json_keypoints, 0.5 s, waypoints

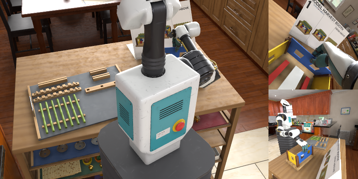R 553 -572 143, 10 0 -99, 96 -28 10, 0, tips 15 41 124, 20 55 125, 3 53 125, -12 50 121, -28 50 109. Base. Camera -574 408 1076, 65 -40 -64, -54 -84 -2
{"arm": {"points": [540.3, -571.4, 262.3, 543.2, -568.7, 141.9, 562.3, -574.3, 143.9], "thumb": [15.1, 41.0, 124.1], "index": [19.6, 55.2, 125.5], "middle": [3.0, 52.8, 124.8], "ring": [-12.4, 50.4, 121.2], "little": [-27.6, 49.9, 108.5]}, "base": [0.0, 0.0, 0.000]}

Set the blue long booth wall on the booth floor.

{"arm": {"points": [540.2, -571.5, 249.1, 543.3, -568.7, 128.7, 562.4, -574.3, 130.8], "thumb": [20.0, 71.0, 109.1], "index": [19.4, 33.1, 114.6], "middle": [4.7, 45.9, 121.6], "ring": [-11.9, 46.3, 119.6], "little": [-27.4, 49.5, 108.6]}}
